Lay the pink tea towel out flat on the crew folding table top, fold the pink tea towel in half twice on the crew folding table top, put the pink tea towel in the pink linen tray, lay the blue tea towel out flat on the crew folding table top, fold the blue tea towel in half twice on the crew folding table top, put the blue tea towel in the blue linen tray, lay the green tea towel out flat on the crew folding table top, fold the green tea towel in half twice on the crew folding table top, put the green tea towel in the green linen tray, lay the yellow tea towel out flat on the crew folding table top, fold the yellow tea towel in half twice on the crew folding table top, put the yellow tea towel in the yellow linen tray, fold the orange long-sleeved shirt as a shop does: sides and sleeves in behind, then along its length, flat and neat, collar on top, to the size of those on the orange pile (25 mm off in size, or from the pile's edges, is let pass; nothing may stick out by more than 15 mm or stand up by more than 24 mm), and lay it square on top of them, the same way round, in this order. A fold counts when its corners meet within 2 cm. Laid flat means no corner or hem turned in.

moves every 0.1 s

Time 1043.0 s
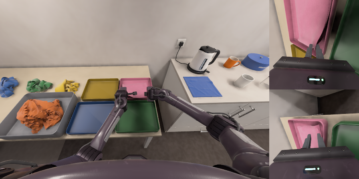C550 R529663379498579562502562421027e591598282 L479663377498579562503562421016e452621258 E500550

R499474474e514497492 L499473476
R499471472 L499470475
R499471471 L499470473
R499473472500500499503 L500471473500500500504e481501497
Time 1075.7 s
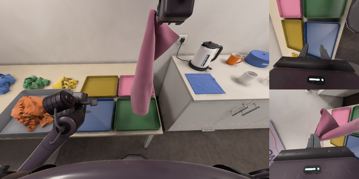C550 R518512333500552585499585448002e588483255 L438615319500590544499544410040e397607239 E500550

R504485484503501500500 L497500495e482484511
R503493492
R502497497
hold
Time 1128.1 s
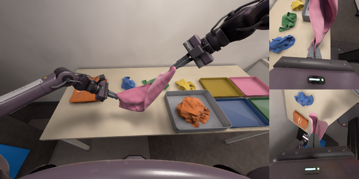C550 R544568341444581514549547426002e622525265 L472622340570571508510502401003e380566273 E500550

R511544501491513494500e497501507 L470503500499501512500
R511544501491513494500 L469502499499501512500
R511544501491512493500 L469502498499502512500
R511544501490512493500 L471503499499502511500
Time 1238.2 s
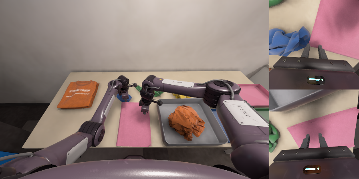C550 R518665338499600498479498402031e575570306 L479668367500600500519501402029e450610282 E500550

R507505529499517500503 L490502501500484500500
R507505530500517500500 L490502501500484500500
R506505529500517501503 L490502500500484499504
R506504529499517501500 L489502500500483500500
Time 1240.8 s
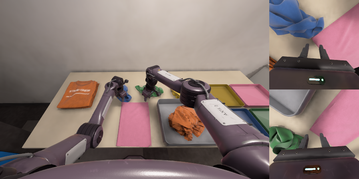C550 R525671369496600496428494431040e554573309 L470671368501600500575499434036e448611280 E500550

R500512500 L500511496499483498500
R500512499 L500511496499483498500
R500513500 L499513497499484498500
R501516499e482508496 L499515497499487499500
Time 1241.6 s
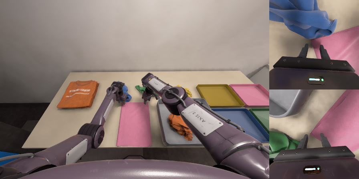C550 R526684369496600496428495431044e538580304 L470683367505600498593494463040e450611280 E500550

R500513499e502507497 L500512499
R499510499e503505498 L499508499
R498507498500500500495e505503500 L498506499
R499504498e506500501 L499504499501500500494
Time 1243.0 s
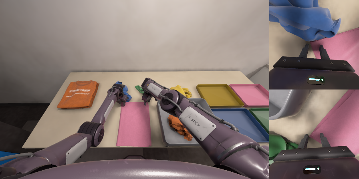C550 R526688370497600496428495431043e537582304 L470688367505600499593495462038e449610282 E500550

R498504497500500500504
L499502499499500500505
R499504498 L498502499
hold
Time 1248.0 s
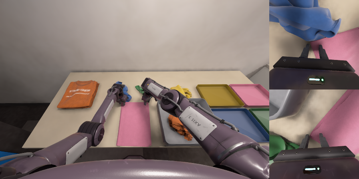C550 R526688370496600496428495431036e537582304 L470688367505600498592494462032e449609283 E500550

R498504497500500500490e511495505 L501503499500500501489
R497504496e508497503 L502503498
R498503496500500499490e506499502 L501503498500500500490
R500503497500500499490 L500503497
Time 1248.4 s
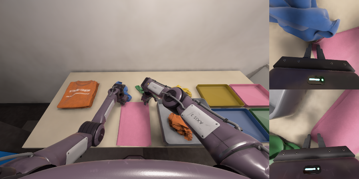C550 R525687369496600496428494431018e539580305 L471687367505600498592495462017e450609283 E500550

R500504498500500499490 L501503497500500500493
R500504498 L502503497
R500504497500500499494 L502503497500500500497
R499504497 L502503497
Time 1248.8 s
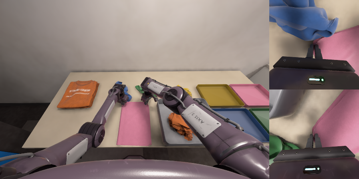C550 R524687368496600496428494431006e540580306 L472687367505600499593495462006e450610282 E500550

R499504497 L501503497499500500495
L502503497
R498504497 L502503497
R497504496 L502503497
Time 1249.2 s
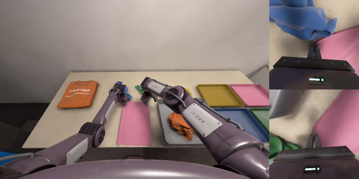C550 R524687368496600496428495431006e540579306 L473687366505600498593495463002e450610281 E500550

R497504496500500500495
L501503497
hold
R499504497
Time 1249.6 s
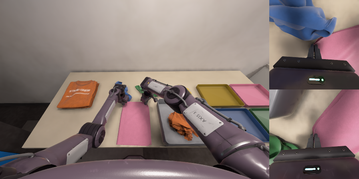C550 R523687367496600496428495431003e541579306 L473687366505600498593495463002e450610281 E500550

hold
hold
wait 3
Le499496505
Le495495507
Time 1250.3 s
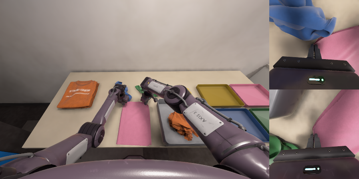C550 R523687367496600496428495431003e541578306 L473687366504600498593495462002e450610281 E500550

Le495494508
Le496494509
Le496493509
R500503497500499500500 L499502498500501500500
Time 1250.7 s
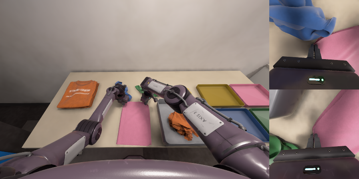C550 R523687367496600496428495431003e541578306 L473687366504600499593495462002e446609284 E500550

R500502497501499500500 L498500498501502499500
R500499496502498501500 L498496497502503499500
R500493496503497502500 L497492497503505499500
R499488498504496503500 L497490497503506498500
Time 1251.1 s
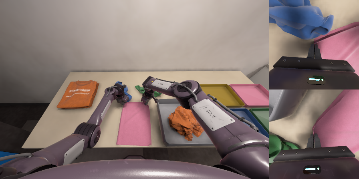C550 R524685366494600500430496428003e550574308 L473685365506600502590495457002e445611281 E500550

R498486498505495504500 L497489497503507497500
R498488495505494505500 L496489495504510496500
R499489493504494506500 L496489493505512495500
R500489491504493506500 L496490491505513494500
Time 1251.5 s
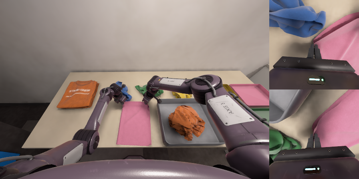C550 R523681364487599505436496423003e564568309 L472680364512599506583494445002e444615275 E500550

R500489489504493506500 L497490491505514494500
R500489489503493507500 L497490491505515493500
R500489490503493507500 L497490491505515493500
R500489491504493506500 L497491491504514494500
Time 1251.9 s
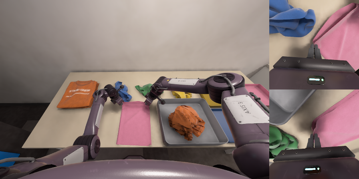C550 R523675360475596509447494416003e577563307 L471675360525596510566491426002e445617270 E500550

R500491492503494505500 L497492492504512495500
R500494494502496504500 L497494494503508496500
R500497496501497502500 L497497496501505498500
R500499498 L497499498500502499500
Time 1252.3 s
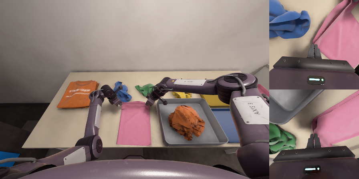C550 R523672358469595510452494412003e583562305 L470672358530595511557491418002e448618269 E500550

hold
hold
hold
Le498498503
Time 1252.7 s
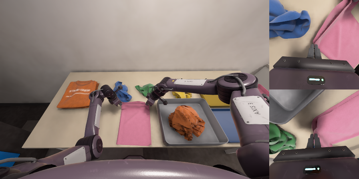C550 R524672358469595510452494412003e583561305 L470672358531595510557490419002e448618269 E500550

L499500499e491497507
Le485496510
Le482496511
Le481494511
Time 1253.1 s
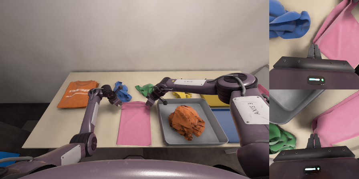C550 R524672358469595510452494412003e583561305 L470672358530595511557491419002e441616272 E500550

Le481493511
Le480492512
Le480492512
Le480490512
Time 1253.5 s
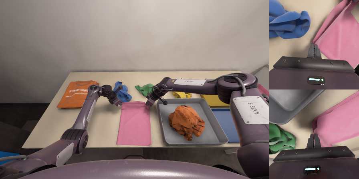C550 R524672358469595510452494412003e583561305 L470672358530595511557491419002e431614276 E500550

Le481489512
Le482488512
Le483487513
Le484485513
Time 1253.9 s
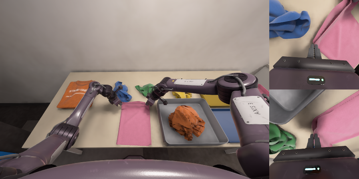C550 R524672358469595510452494412003e583561305 L470672357530595511557491419002e422609279 E500550

R500500498501500500500 L498500498501501499500e486487511
R499498496502499501500 L498498496502502499500e489492504
R499496492503497503500 L497496492504504497500e489498496
R500492487505495505500 L497493487507508495500
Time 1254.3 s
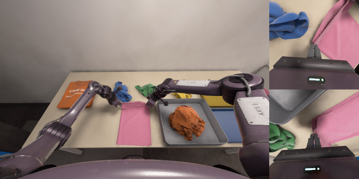C550 R524671355466593513455495411003e586561304 L470671355534593513553493415002e414607279 E500550

R499490483508493507500 L497490483509511494500
R499488482509493508500 L497488481510512493500
R499487481509492507500 L497488481511513493500
R498487480509491506500 L497488479512513494500
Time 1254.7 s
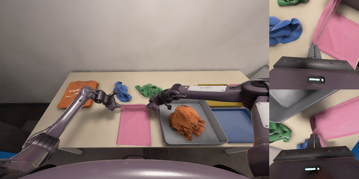C550 R523665348454587520466503406003e598559297 L469665348545587520536503407002e405609268 E500550

R498487478510491504500 L496488478512513496500
R499488475511491502500 L496489476512513499500
R499489474511491501500e526500473 L497489475513513500500
R499490473511491500500 L497490474514513501500
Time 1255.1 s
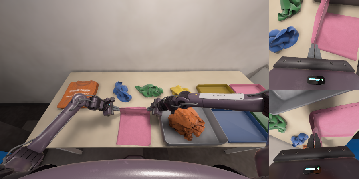C550 R523660338448581527478518404003e608559288 L469660338551582527517521404002e396608256 E500550

R499491474511490499500 L497491475513513501500
R498493475510490497500e518501476 L497493476512513503500
R497497478509491495500e515504479 L497497478511512505500
R498503480508491492500 L498503481509512508500
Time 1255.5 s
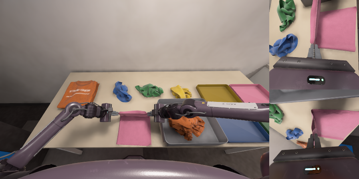C550 R523657328448580531493532406003e614560281 L468657328552580531497538407002e388603246 E500550

R498506482507491490500 L498507482508512510500
R498508483506491489500 L498509484508512511500
R498510482506491489500 L498511484508512512500
R499510482506491489500e503505495 L498511484508511512500
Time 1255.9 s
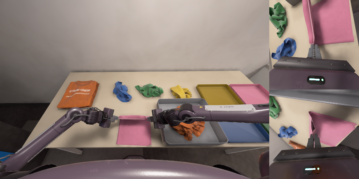C550 R522661320457584532512541410003e613561282 L468661321543584532474546415002e385601243 E500550

R499510482506491489500e503508494 L498510484508511512500
R499509482506491489500 L498510484508512512500
R499509482506492489500 L498510483507512512500
R499510483506492489500 L498510483507511512500
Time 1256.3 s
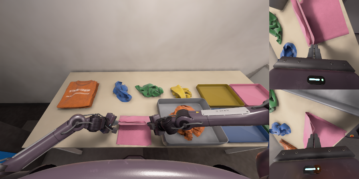C550 R522664312466587535531545416003e611564284 L468664315533588535451548427002e383599241 E500550

R499511484504491488500e499507499 L497511484505511512500
R500513483501491488500e498509499 L497513484502512512500
R500515482498491488500 L497516483499513512500
R499516482496492488500 L497517483497513512500
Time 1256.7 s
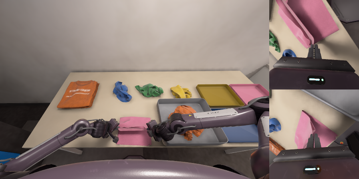C550 R522670305476592532549539423003e606569287 L468670308524592531431539439002e384599242 E500550

R499516483495492488500 L497516484496512513500
R500515484494492488500 L496516484495511513500
R501513486494493489500 L496515485495510511500
R501510489496496492500 L496511489497507508500
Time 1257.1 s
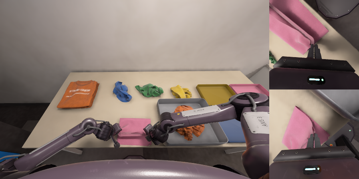C550 R521676299487597522563526427003e597573294 L468675302513597523417523450002e389604246 E500550

R501506494498498495500 L496507493498504505500
R502503497499499497500 L496505496
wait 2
L496502499500500501500
hold
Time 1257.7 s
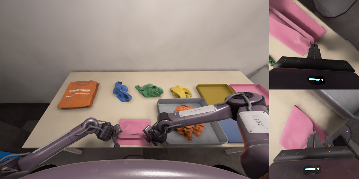C550 R521676298489597521565524427003e595574295 L468676301511597521415521451002e390605247 E500550

L497503499
R502501499502501499500 L497504499502499500500
R502502498505502499500 L497504498505497499500
R502502497508503500500 L497503497508496497500
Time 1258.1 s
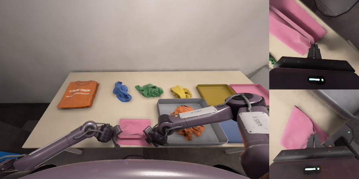C550 R522677297489596526563528428003e595575295 L468677301512596526417524450002e388603246 E500550

R501502497510504501500 L497503497510495496500
R501502497511505502500 L497503497511494496500
R501502498512505502500e502492502 L497502498512494496500
R501502498513505501500e489488514 L497502498513494495500
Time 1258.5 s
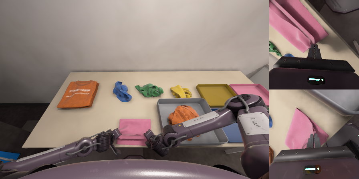C550 R522677297487591541558540429003e596576294 L468677300515590540422536449002e381595244 E500550

R500501498512505501500e485491514 L495502498512494496500
R500501498509504501500e494500503 L494501500510495497500
R500502499507503501500e503512492 L496502500508496498500
R499502499507502502500e506522484 L497502500507497498500
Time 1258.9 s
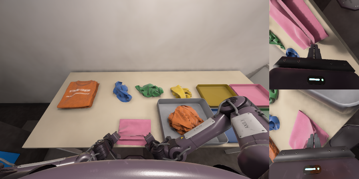C550 R522678296488584553554550432003e593580294 L468678299517583553427547450002e381595244 E500550

R502501500508503501500e502528481 L496501500507496498500
R504501501510504500500e492530485 L496501500509495497500
R504501500511504500500e486529488 L496502499509495497500
R503501500509503500500e489521490 L496502500507496498500
